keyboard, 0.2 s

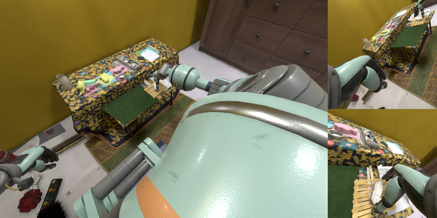R -45 622 646, -12 99 -2, -17 0 99, 86, tips 15 -4 125, 21 95 127, 4 98 125, -13 98 122. L -422 513 99, 0 100 -1, 26 -1 -96, 5, tips 15 -37 124, 21 -57 125, 4 -58 126, -12 -58 122. Camera 677, 1 82 57, 100 -1 0

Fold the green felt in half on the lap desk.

R> r18 w1
